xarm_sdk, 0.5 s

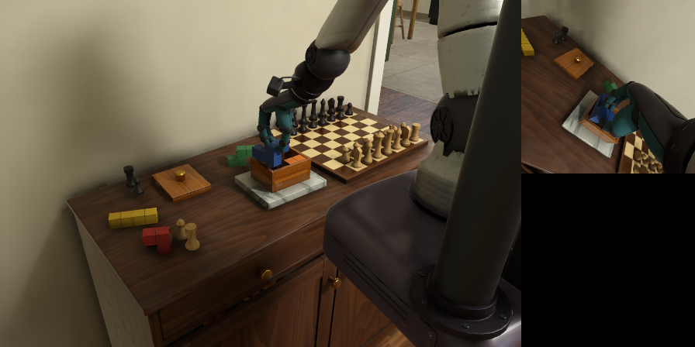R 499 46 130, 0 1 -100, 97 24 0, 19, tips 15 29 124, 24 62 125, 6 63 125, -10 43 56, -22 42 51. Base. Camera -211 449 537, 77 -39 -51, -46 -89 -1
arm.set_servo_cartesian([499.4, 46.2, 130.0, -180.0, -0.4, 103.8])
arm.set_gripper_position(168)
arm.move_thumb(15.0, 28.7, 124.2)
arm.move_index(23.6, 62.3, 125.3)
arm.move_middle(6.2, 62.9, 124.8)
arm.move_ring(-10.5, 42.6, 55.6)
arm.move_little(-21.9, 42.2, 50.9)
base.move(0.0, 0.0, 0.0)

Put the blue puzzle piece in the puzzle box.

arm.set_servo_cartesian([501.2, 38.8, 130.4, -180.3, 0.0, 97.0])
arm.set_gripper_position(37)
arm.move_thumb(15.9, 42.5, 120.1)
arm.move_index(22.5, 54.5, 123.0)
arm.move_middle(6.5, 57.1, 122.1)
arm.move_ring(-10.7, 42.9, 55.2)
arm.move_little(-21.4, 41.9, 51.4)
base.move(-0.2, -0.1, 0.0)
